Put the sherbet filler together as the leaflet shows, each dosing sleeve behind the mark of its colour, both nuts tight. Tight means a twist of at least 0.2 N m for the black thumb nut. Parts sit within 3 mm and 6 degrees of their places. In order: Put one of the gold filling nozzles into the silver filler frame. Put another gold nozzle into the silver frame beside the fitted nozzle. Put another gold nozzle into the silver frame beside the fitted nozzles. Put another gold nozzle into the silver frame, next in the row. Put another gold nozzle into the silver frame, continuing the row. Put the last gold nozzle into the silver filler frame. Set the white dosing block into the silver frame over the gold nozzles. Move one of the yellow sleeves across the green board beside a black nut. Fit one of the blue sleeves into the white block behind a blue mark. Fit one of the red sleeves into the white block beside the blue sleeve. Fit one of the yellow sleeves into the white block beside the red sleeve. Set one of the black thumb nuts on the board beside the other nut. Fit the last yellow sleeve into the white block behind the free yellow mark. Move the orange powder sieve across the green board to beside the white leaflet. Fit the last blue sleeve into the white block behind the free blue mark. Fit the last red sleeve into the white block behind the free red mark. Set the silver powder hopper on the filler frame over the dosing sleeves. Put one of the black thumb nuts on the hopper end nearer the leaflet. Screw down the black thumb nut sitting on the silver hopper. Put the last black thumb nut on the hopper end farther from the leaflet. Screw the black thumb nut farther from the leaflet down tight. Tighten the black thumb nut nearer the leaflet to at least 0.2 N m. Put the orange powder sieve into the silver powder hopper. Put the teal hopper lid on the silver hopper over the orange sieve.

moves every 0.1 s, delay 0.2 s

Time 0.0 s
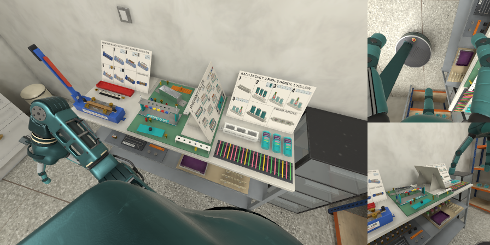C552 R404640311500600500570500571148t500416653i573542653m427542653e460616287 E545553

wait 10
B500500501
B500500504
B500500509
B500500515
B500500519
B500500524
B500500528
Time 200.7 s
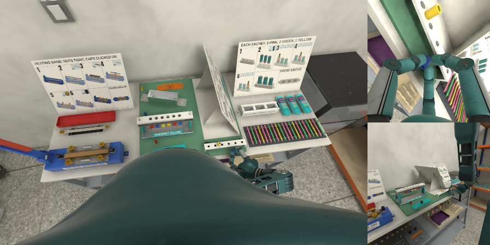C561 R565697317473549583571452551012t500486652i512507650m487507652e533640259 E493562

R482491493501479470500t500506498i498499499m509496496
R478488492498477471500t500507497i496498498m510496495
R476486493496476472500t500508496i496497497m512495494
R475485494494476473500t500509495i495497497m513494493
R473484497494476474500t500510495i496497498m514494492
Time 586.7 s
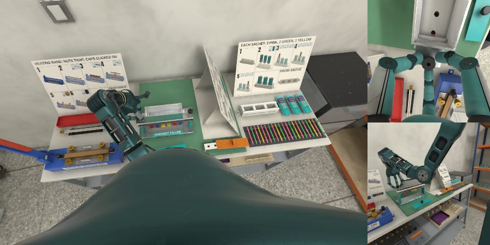C561 R450666349516599503473508404024t500481653i518510653m482510653e475636282 E493562

R500499500500521500500t500497499i503501499m498501499
R501499500500502500500t500495500i504502500m496503500
R501499499500480500500t500494500i505503500m495503500
R500499498500464500500
R500499498500457500500i502501500
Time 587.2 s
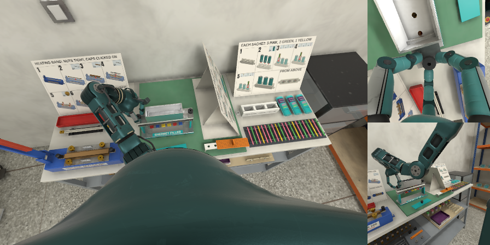C561 R450666348517599497441508420028t500478652i520511652m481511652e470630288 E493562

R501499499500463500500t500504500i496498500m504497500
R501500500500479501500
R500501501500500501500
R500501501500521500500t500504500i496497500m505497500
R499501501500535499500t500504500i496498500m501500500
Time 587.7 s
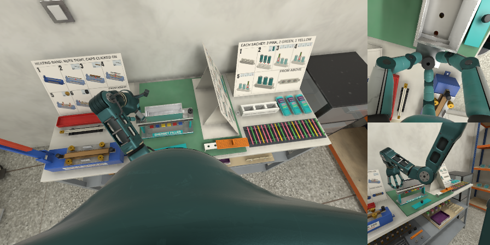C561 R449666348515599506491507401027t500478652i519511652m481511653e477637280 E493562

R499500501500541499500t500502499i497498498m504498498
R500500501500536499500t500512494i484491491m517490490
R500500501500521500500t500520488i474485481m527484481
Rt500520489
R501498501500501500500t500521489i474485482m526485482
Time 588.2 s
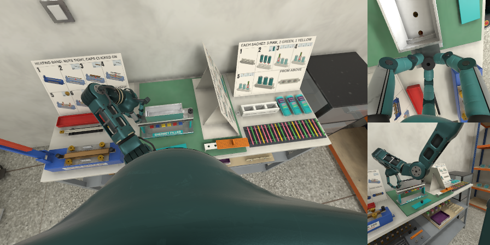C561 R450667348517599496439507421019t500482651i515509651m485509652e470631287 E493562

R501498501t500523487i472484480m528484480
Rt500523486i472484479m529483479
hold
Rm528484479
Rt500514493i482490489m518490489
Rt500502499i497498499m503498499
R501498501500494500500t500499500i501500500m499500500
R501498501500479500500t500499500i501501500
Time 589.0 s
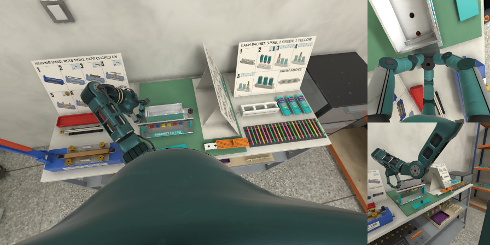C561 R450667348516599496437507423017t500482651i514508651m486508651e469630288 E493562

R501499500500464500500t500498500i501501499m499501499
R501499499501457501500t500497500i501500499m499501499
R501499499501463501500t500502501i501501501m498501501
R501499499501480500500t500502501i502501501m498501501
R501500500500500500500i502501501m498501501
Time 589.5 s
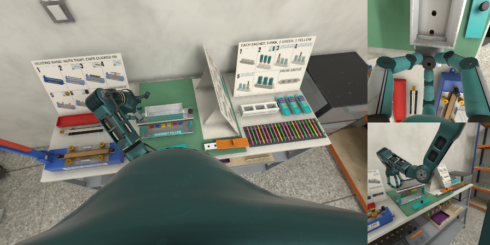C561 R449666349516599504480507402024t500478651i517510651m483510651e474635283 E493562

R500501501500521500500t500501499i497498499m503498499
R500502501500535500500t500509496i487492494m513492494
R500501501500541499500t500514493i481489490m519489490
R500500501499536499500t500512494i485491491m516491491
R500499501500522500500t500505497i493496496m509495495
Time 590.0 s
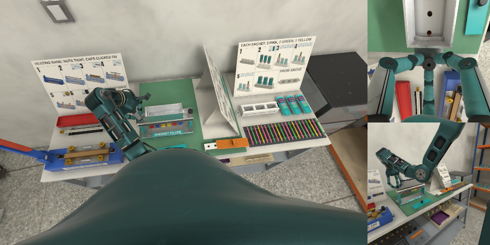C561 R450666348516599501459507409020t500482651i515509651m483510651e474635283 E493562

R500499500500501500500t500496500i503501500m499501500
R500499500500479500500t500492502i507504502m494503502
R500499499500464500500t500491502i508504502m493504502
R501499498500458500500
R501500498501463501500t500504500i497498500m504498500
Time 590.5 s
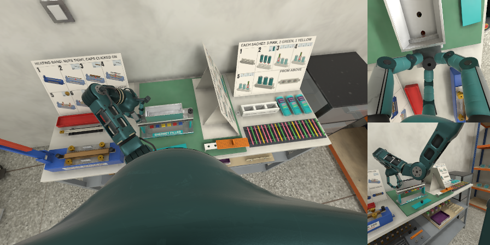C561 R450666349517599498447507416024t500480651i517510651m482510651e471632287 E493562

R500500500501479501500t500506500m505497500
R500500501500500500500
R499500501499521500500t500505500i496497500m505497500
R499501501500535500500t500502499i498499499m504498498
R500501502500542499500t500509496i490494495m512493494
